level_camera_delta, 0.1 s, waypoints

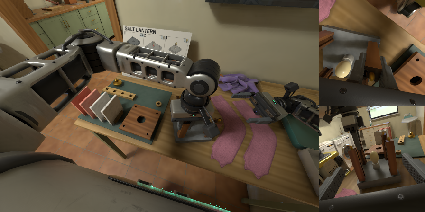R 326 330 253, -100 1 -4, -4 0 100, 110. L 90 347 180, 0 100 -1, -100 0 -5, 23. Base. Head 14 52. Camera 472, 0 79 62, 100 0 0

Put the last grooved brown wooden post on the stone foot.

R500501501 L500504502501499500477 B500500500 E498499
